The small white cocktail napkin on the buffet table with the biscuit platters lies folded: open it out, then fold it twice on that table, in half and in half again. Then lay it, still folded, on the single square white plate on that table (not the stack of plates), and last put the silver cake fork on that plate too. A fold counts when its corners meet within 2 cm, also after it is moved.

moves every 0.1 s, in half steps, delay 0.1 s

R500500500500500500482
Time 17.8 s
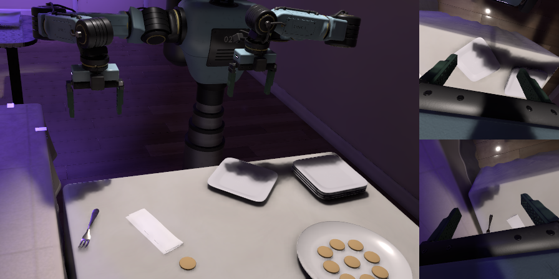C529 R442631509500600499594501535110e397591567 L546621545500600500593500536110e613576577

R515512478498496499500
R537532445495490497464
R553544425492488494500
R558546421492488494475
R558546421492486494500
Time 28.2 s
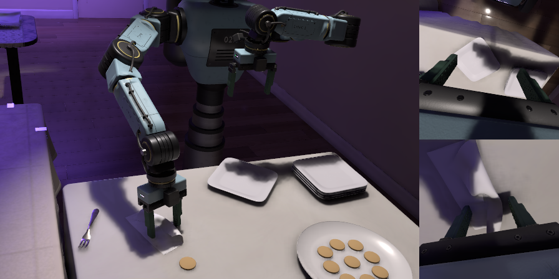C529 R495679456511598486575501566068e456600526 L546621546500600500593500536110e613576577

R507508512501500498512
R509508511
R506508509503500499512
R511508512
R508508510501500498506
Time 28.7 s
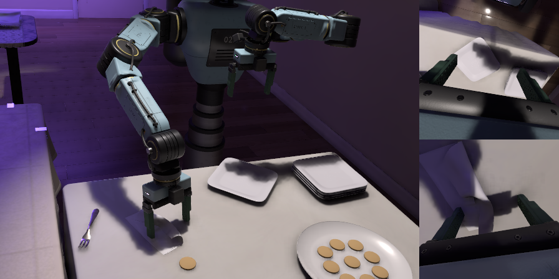C529 R498679459511598486575501567104e455599526 L546621546500600500593500536110e613576577

R508508513
R506508509
hold
R506506506
R503496507
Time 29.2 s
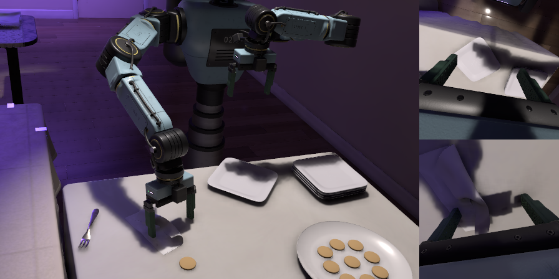C529 R499679460511598485575502567110e454598526 L546621546500600500593500536110e613576577

R499484504
R493464500
R484452499
R465452495
R451462494
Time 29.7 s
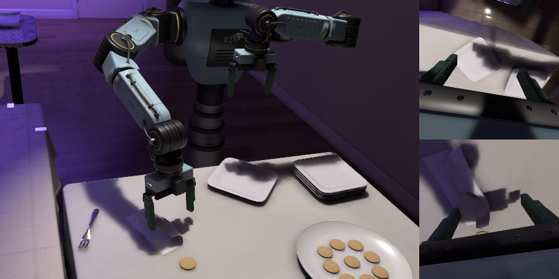C529 R497671460512598486575500567110e449593527 L546621546500600500593500536110e613576577

R466478496e479486505
R488492499e497488501
Re503494499
hold
hold
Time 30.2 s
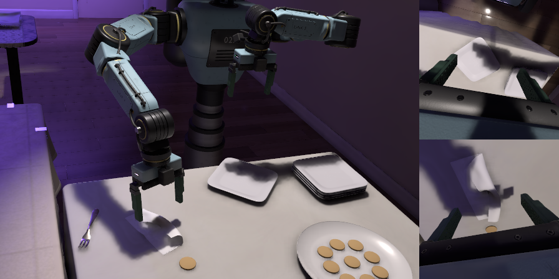C529 R491667460512598487575500567110e447591528 L546622545500600500593500536110e613577577

R499508487500500500482
R497514476500500500464
R495520472
R496518473499500502462
R497520479
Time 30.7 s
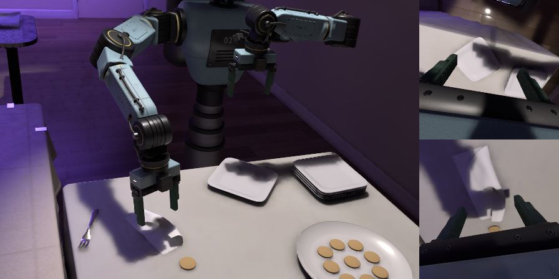C529 R490669456512598487575500567080e451595527 L546621545500600500593500536110e613577577

R498520484499500502472
R497520491
R499518494500500500478
R499516497
R500516500
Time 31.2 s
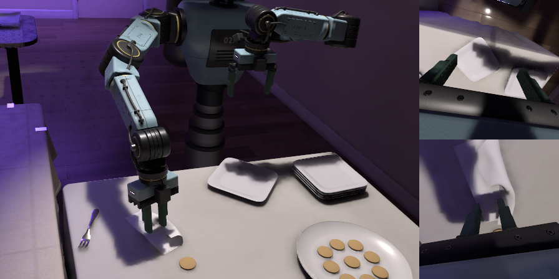C529 R490675452511599487574501567024e456600526 L546621545500600500593500536110e613577577

R500516500
R500516500
R500516500
R500516500
R500512500
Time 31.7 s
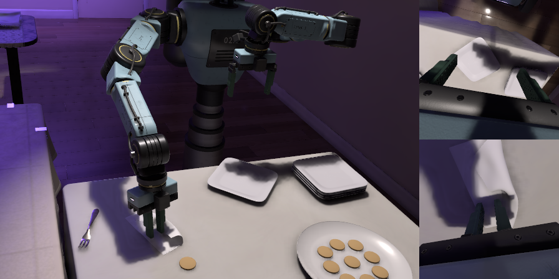C529 R490679452511599487575501567021e457603526 L546621545500600500593500536110e613577577

hold
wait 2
R502512501
R502512501501500498510
R505512503
R507512507501500498517
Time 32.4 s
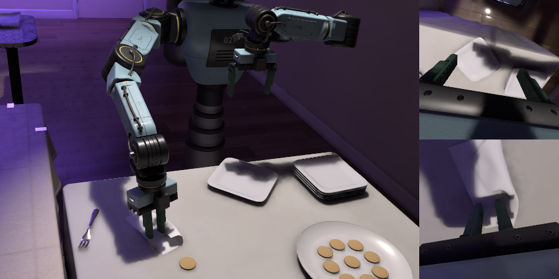C529 R490679452512598487575500567030e458603526 L546621546500600500593500536110e613577577

R507512507
R506512506500500500510
R508512510
R506512509502500501510
R509512511503500499500
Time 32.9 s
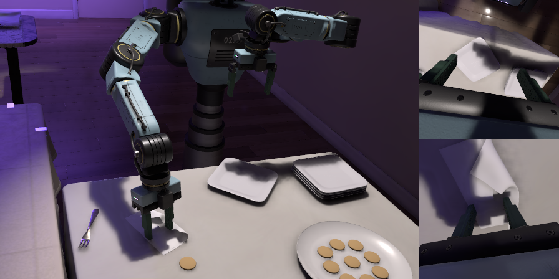C529 R492679454512598486575500567057e456602526 L546621546500600500593500536110e613577577

R506512509503500499510
R508512513
R506512509500500500504
R508512510
R506512509
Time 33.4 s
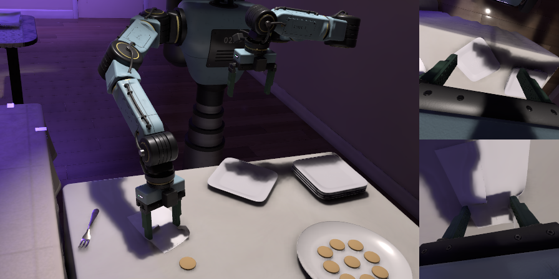C529 R494679455511598486575501566074e455601526 L545621546500600500593500536110e613577577

R504512508503500499500
hold
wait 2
R504510508503500499508
R508510510503500499518
R508510510
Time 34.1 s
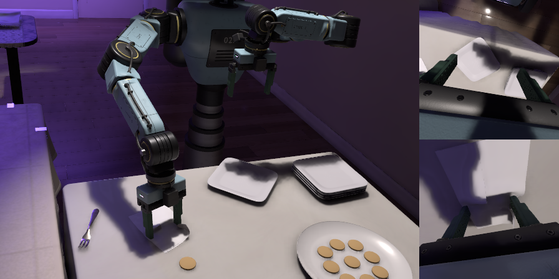C529 R496679457512598486575500567085e455600526 L546621546500600500593500536110e613577577

R504510508502500501511
R508510510503500499500e502496501
R506510509501500498508e501496498
R507510512
R504510508
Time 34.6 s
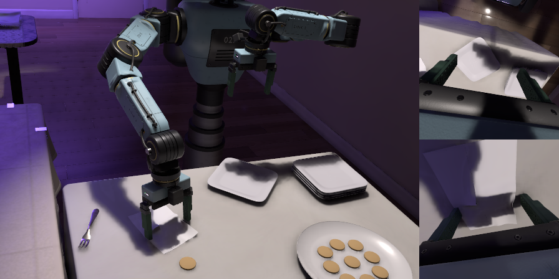C529 R498679458511598486575501567110e455599526 L546621546500600500593500536110e613577577

R504510508
R504508508
R504498508
R501484506
R496466502
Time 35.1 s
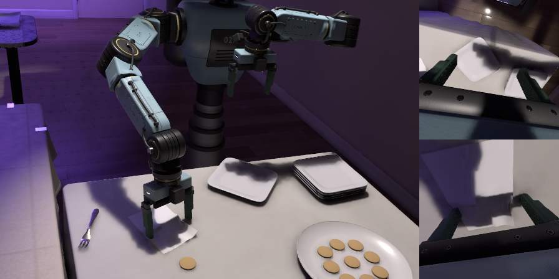C529 R498678459511598486574501567110e454598526 L546621545500600500593500536110e613577577

R491456503
R477454506
R464458507
R472474505
hold
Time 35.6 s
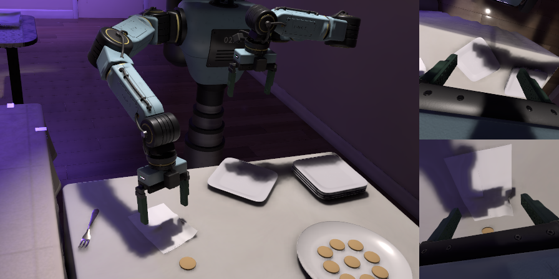C529 R492667461512598487575500566110e446592528 L546621545500600500593500536110e613577577

hold
hold
R509508497499500502478
R519516493499502502460
R520522492499502502460
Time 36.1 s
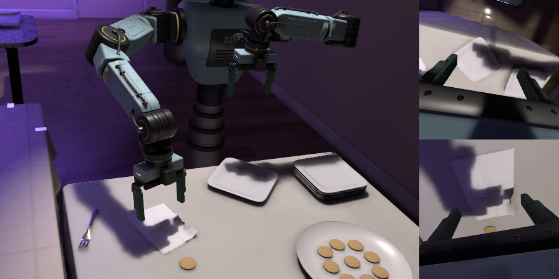C529 R493668460511598486575501567103e449593527 L545621546500600500593500536110e613577577

R516520491499500502460
R512520496500500500462e521508495
R509520497500500500460
R504518498500500500469
R501518498500500500462
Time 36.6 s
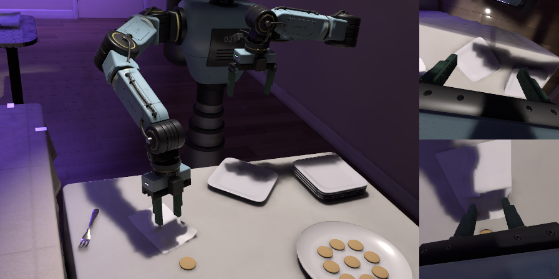C529 R497674459510598486575501566031e453596526 L546621545500600500593500536110e613576577

R501516498
R502516501
R500516500
R500514500
R500514500
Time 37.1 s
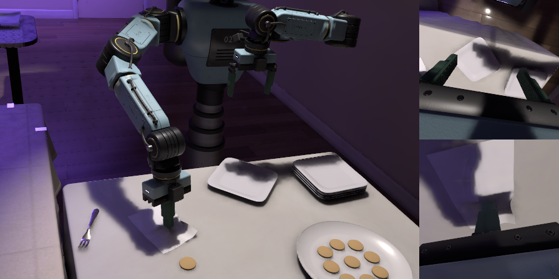C529 R497678459510598486575501566000e455599526 L546621545500600500593500536110e613576577

R500512500500500500511
R495510497
R492510494500500500517
R490510493
R492510494500500500511
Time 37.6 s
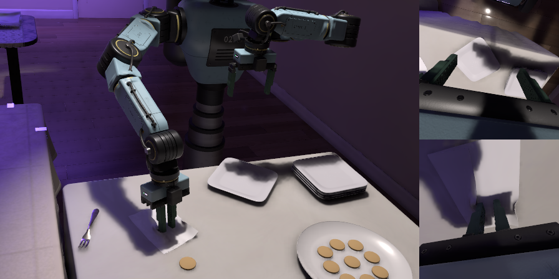C529 R496679457511598486575501566023e455599526 L546621546500600500593500536110e613576577

R488510492
R490510493502500501511
R488510489
R490510493500500500511
R487510491
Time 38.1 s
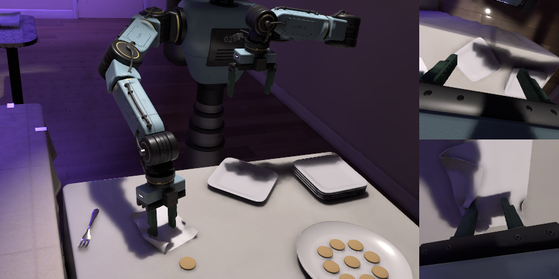C529 R494679455511598486575501566051e455601526 L546621546500600500593500536110e613576577

R490510493502500501511
R488510489
R490510493500500500506
R488510492
R490510493
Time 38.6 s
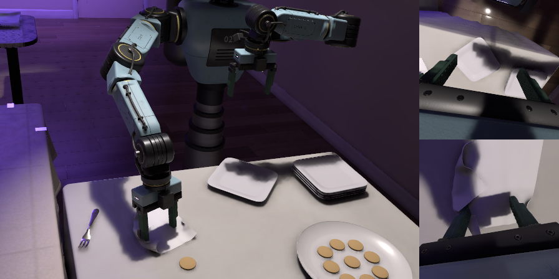C529 R492679454511598486575500566072e457602526 L546621546500600500593500536110e613576577

R492510497
R494510498
hold
hold
R492510497502500501507
R489510495501500503518
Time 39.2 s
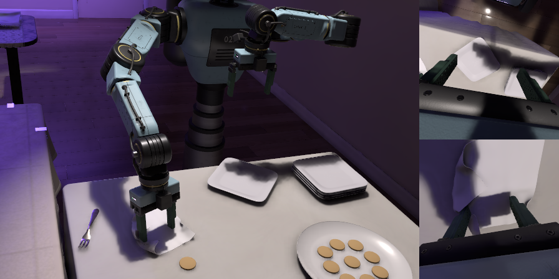C529 R491679453511598486575500566072e457602526 L546621546500600500593500536110e613576577

R487510494
R489510495500498500511
R487510491
R490510493502500501510
R487510491
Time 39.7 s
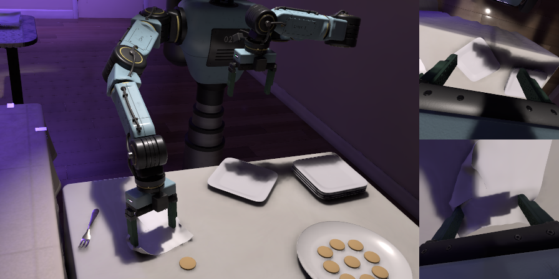C529 R488679450511598486575500566110e459604526 L546621546500600500593500536110e613576577

R490510493
hold
R494508498
R494498498
R494486501
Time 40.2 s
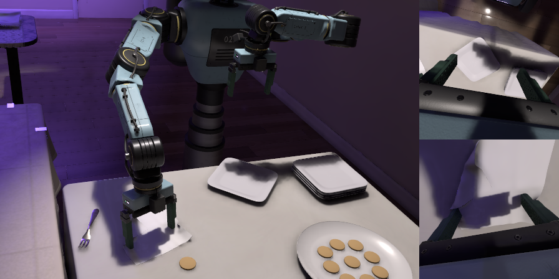C529 R487679450511599487575501566110e460605526 L546621546500600500593500536110e613576577

R493464510
R492450523e445448506
R484452542e427440516
R479462556e419446523
R484476538
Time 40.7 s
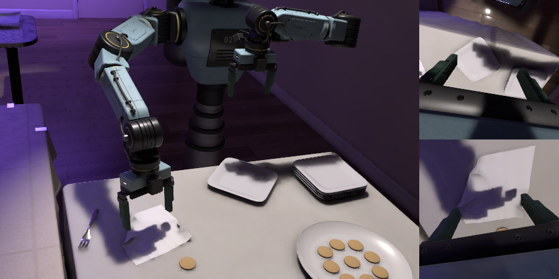C529 R484668458511598486575501566110e444592529 L546621545500600500593500536110e613576577

R494494516
hold
hold
R504504498503514502478
R508508496508530503460
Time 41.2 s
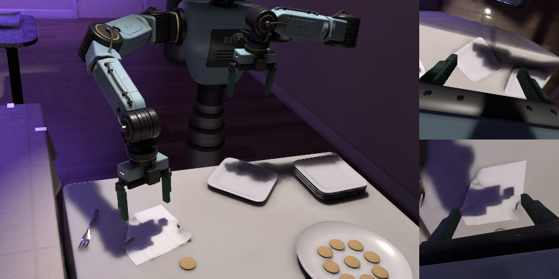C529 R483667459510599487578501563103e443591529 L545621546500600500593500536110e613577577

R509510494509536504463
R506510494508536506460
R507510497508536506470
R508508496508536506462
R508508496508536506500
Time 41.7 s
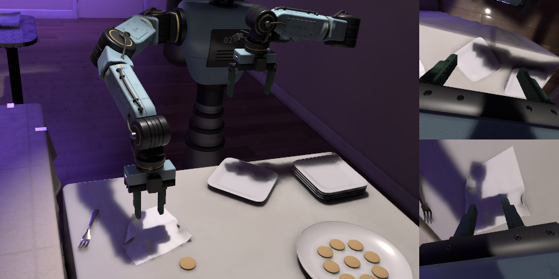C529 R485670458503600493593500536039e451593527 L546621545500600500593500536110e613577577

R507510497509534504469
R507514497508532503500
R507520497507530504500
R505534496505518503500
R504546498502506501500
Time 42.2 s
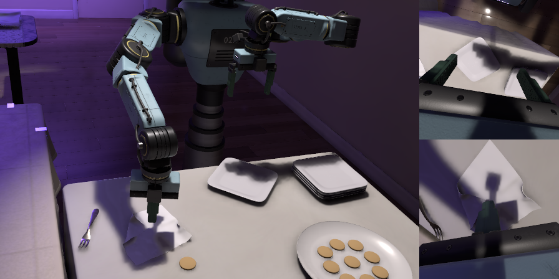C529 R487675457498600500600502505000e464601525 L546621546500600500593500536110e613577577

R500538500
R498520499498500499511
R496510499
R490510501500500500521
R490510501
